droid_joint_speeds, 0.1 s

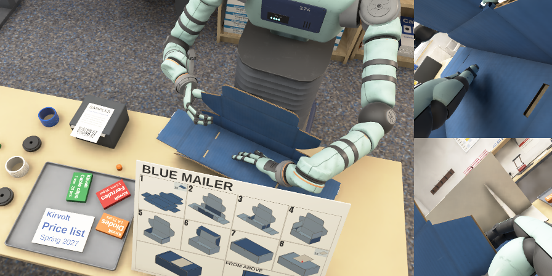R joints 26 28 -1 126 72 -45 79, 538 -108 899, 16 99 0, 99 -16 4, 41, tips 10 15 104, 18 68 105, 4 69 105. L joints 77 31 -34 63 127 -104 -41, 610 55 760, 2 -13 -99, 32 94 -12, 25, tips 47 -88 62, 22 -121 81, 4 -129 85. Torso joints 105. Base. Camera 1126 69 1717, -52 -17 -84, -34 94 2

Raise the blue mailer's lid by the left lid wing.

[-0.41, -0.05, -0.09, 0.31, 0.00, 0.46, -0.78, 0.47, 0.009, -0.012, 0.000, 0.000, 0.000, 0.000, 0.000, 0.000, 0.000, 0.00, 0.00, 0.00, 0.00, 0.00, 0.00, 0.00, 0.88, 0.000, 0.000, 0.000, 0.000, 0.000, 0.000, 0.001, 0.009, 0.006, 0.000, 0.000, 0.000, 0.00]
